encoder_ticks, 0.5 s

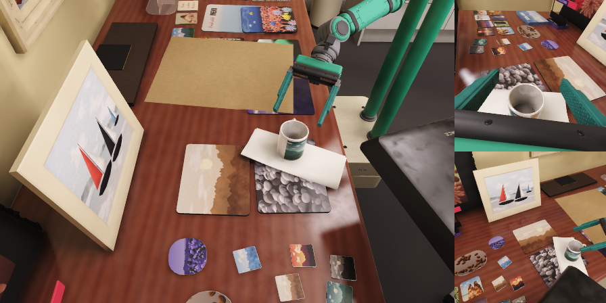R joints -10 -73 -54 144 -5 -31 127, 36 445 159, 40 81 -44, 90 -44 0, 116. Camera 216 1123 799, 2 -65 -76, -100 -2 0
1929,1220,1430,3683,1987,1692,3498,116

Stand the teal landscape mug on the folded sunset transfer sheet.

done
